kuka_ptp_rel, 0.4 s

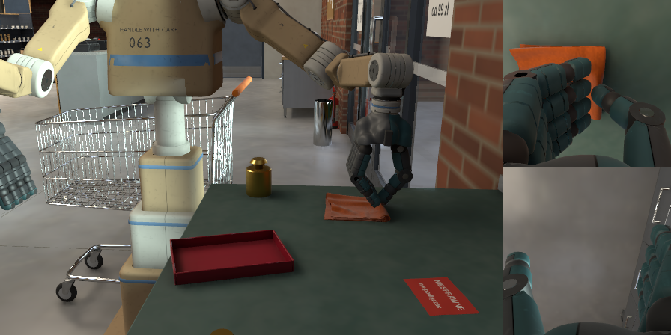R joints 52 14 56 16 -106 -83, 662 -241 77, 0 0 -100, 0 100 0, 156, tips 0 -96 181, 43 93 184, 14 93 184, -14 93 184, -43 93 184. L joints 30 51 58 48 -97 -106, 522 599 46, 0 -5 -100, 0 100 -5, 0, tips 0 20 181, 43 -6 178, 14 -6 178, -14 -6 178, -43 -6 178. Torso joints 578. Camera 1566 424 401, -96 -9 -28, -9 100 -1

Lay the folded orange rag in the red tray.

L: PTP_REL {A1 -1.23, A2 -0.75, A3 4.07, A4 -2.00, A5 -0.78, A6 2.58}
L: GRIP(45.2)
L: SET_thumb({thumb_x 0.0, thumb_y 13.5, thumb_z -0.2})
L: SET_index({index_x 0.0, index_y -13.3, index_z -0.1})
L: SET_middle({middle_x 0.0, middle_y -15.2, middle_z 0.6})
L: SET_ring({ring_x 0.0, ring_y -16.1, ring_z 0.7})
L: SET_little({little_x 0.0, little_y -13.4, little_z -0.1})
